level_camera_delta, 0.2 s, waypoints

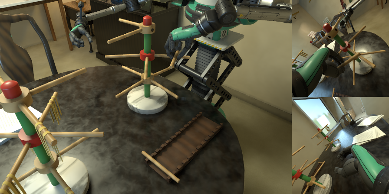R -287 407 956, 69 27 -68, -70 -1 -71, 30, tips 15 24 124, 24 69 126, 6 69 125, -10 40 67, -21 39 59. L 107 354 701, -17 98 5, 93 18 -33, 8, tips 15 -35 124, 24 -59 125, 7 -58 126, -10 -42 56, -22 -41 51. Base. Camera 627, 0 61 79, 100 0 0

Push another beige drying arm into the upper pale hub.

R500500500500500500499t500500500i500499500m500500500r500500500l500500499 L508450591499535498492t501491497i499503499m499505497r500501501l501501501 B500500500
